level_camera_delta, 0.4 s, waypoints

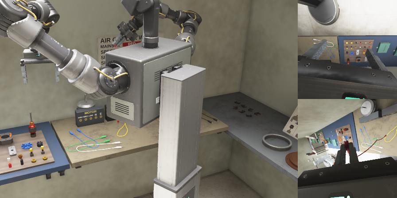R -173 453 1834, -69 72 -7, 67 67 33, 11. L -415 463 1267, 0 100 0, -97 0 -22, 110. Base. Camera 969, 1 39 92, 100 -2 0

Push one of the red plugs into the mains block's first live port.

R500500500500500500496 L499501500 B500500500
